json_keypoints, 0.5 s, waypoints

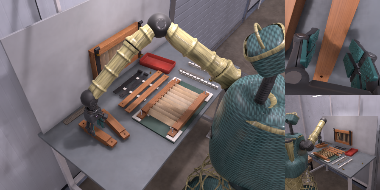R 801 -12 61, -1 0 -100, 46 89 -1, 60. Base. Camera 403 790 1127, 12 -71 -69, -99 -17 0
{"arm": {"points": [801.8, -11.8, 180.7, 782.7, -48.0, 61.0, 819.4, 23.5, 60.5]}, "base": [0.0, 0.0, 0.000]}

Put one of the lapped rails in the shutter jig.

{"arm": {"points": [800.3, -13.8, 158.0, 782.7, -49.0, 37.7, 818.7, 22.9, 38.3]}, "base": [0.0, 0.0, 0.001]}
